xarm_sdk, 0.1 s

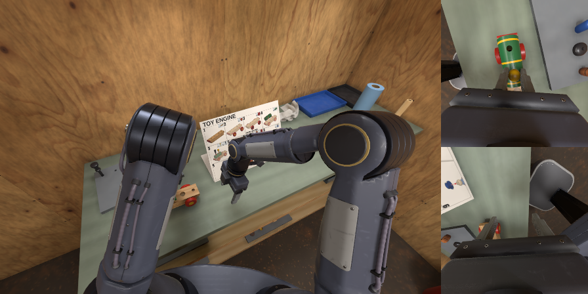R 417 7 150, -9 15 -98, -87 -50 0, 76. L 413 261 114, -9 34 -94, 97 25 0, 24. Base. Camera 54 7 770, 69 6 -72, 9 -100 0
right.set_servo_cartesian([416.5, 7.1, 150.1, 179.9, 10.0, -60.1])
right.set_gripper_position(588)
left.set_servo_cartesian([413.0, 261.3, 114.0, -179.9, -20.4, 104.6])
left.set_gripper_position(189)
base.move(0.0, 0.0, 0.0)

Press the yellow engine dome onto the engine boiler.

right.set_servo_cartesian([416.7, 6.9, 150.0, 179.9, 9.9, -60.1])
left.set_servo_cartesian([412.9, 261.6, 114.5, -179.9, -20.4, 104.6])
left.set_gripper_position(328)
base.move(0.1, 0.0, 0.0)
